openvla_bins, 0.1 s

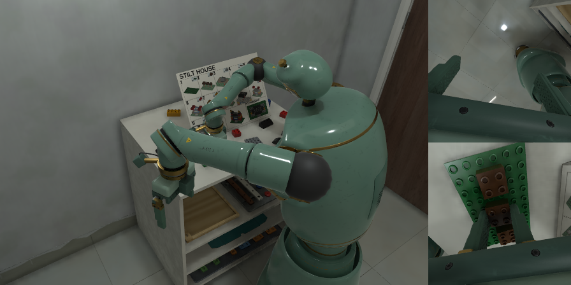R 4 27 1427, 3 66 75, -50 -64 58, 31. L -95 162 885, -2 79 61, 50 -52 69, 110. Base. Camera 926, 2 -79 -61

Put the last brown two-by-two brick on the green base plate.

129 128 128 128 128 128 1 128 128 128 128 128 128 255 128 128 128
